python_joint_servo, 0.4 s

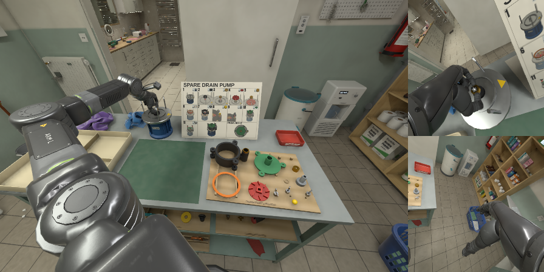R joints 6 125 29 106 116 -75 31, 375 -332 449, 0 0 -100, 100 0 0, 96, tips 15 -12 123, 21 106 124, 4 106 125, -13 107 122, -28 104 102. L joints 89 97 -90 74 80 -51 27, 364 739 142, 8 -7 -99, -71 -70 -1, 10, tips 17 -29 107, 18 -64 108, 6 -45 62, -10 -42 56, -22 -42 51. Torso joints 315. Base. Head 45 40. Camera 62 62 565, 52 54 -66, 71 -71 -2
right.servo_j([0.097, 2.184, 0.514, 1.850, 2.032, -1.302, 0.543])
right.gripper.move(0.096)
right.move_thumb(0.015, -0.012, 0.123)
right.move_index(0.021, 0.106, 0.124)
right.move_middle(0.004, 0.106, 0.125)
right.move_ring(-0.013, 0.107, 0.122)
right.move_little(-0.028, 0.104, 0.102)
left.servo_j([1.561, 1.700, -1.579, 1.295, 1.400, -0.889, 0.476])
left.gripper.move(0.010)
left.move_thumb(0.017, -0.029, 0.107)
left.move_index(0.018, -0.064, 0.108)
left.move_middle(0.006, -0.045, 0.062)
left.move_ring(-0.010, -0.042, 0.056)
left.move_little(-0.022, -0.042, 0.051)
torso.move(0.315)
base.move(0.000, 0.000, 0.000)
head.move(0.787, 0.699)

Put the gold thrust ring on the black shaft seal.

right.servo_j([0.097, 2.185, 0.515, 1.850, 2.032, -1.302, 0.543])
left.servo_j([1.544, 1.697, -1.600, 1.288, 1.411, -0.852, 0.479])
left.gripper.move(0.000)
left.move_thumb(0.017, -0.034, 0.104)
left.move_index(0.019, -0.056, 0.105)
left.move_middle(0.006, -0.044, 0.063)
left.move_ring(-0.011, -0.043, 0.055)
left.move_little(-0.021, -0.041, 0.051)
